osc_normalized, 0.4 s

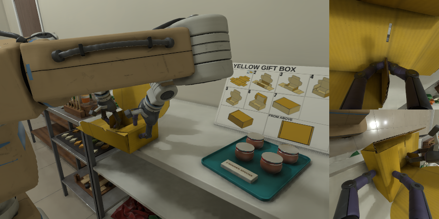R 436 -104 874, 11 63 -77, 24 74 63, 37, tips 0 -27 146, 0 26 147. L 475 107 816, 27 8 -96, -23 97 2, 0, tips 0 8 143, 0 -4 144. Base. Camera 4 -608 1178, 71 62 -33, 65 -76 -3

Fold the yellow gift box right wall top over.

[-0.025, -0.014, 0.015, 0.147, 0.049, -0.280, 0.37, 0.000, -0.024, 0.003, 0.000, 0.012, 0.000, 0.000, 0.000, 0.000, 0.000, 0.000, 0.000, 1.00, 0.000, 0.000, 0.000, 0.000, 0.000, 0.000, 0.000, 0.000, 0.000]
